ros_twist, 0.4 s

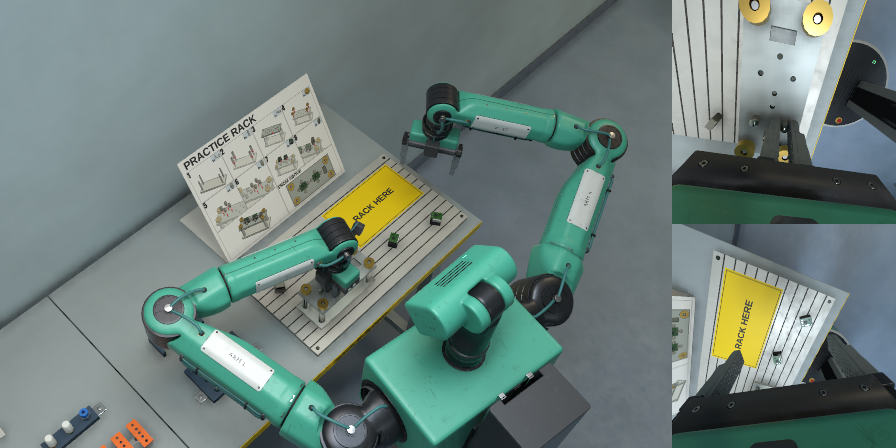R 512 -327 194, 1 1 -100, -76 -65 -1, 110. L 404 30 94, 0 0 -100, -98 -18 0, 11. Base. Camera -269 593 1616, 44 -36 -82, -59 -81 4

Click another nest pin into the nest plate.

right_twist: {linear: {x: 0.000, y: 0.000, z: 0.000}, angular: {x: 0.00, y: 0.00, z: 0.00}}
right_gripper: {position: 0.110}
left_twist: {linear: {x: 0.001, y: 0.000, z: -0.001}, angular: {x: 0.00, y: 0.00, z: 0.00}}
left_gripper: {position: 0.000}
cmd_vel: {linear: {x: 0.000, y: 0.000}, angular: {z: 0.000}}
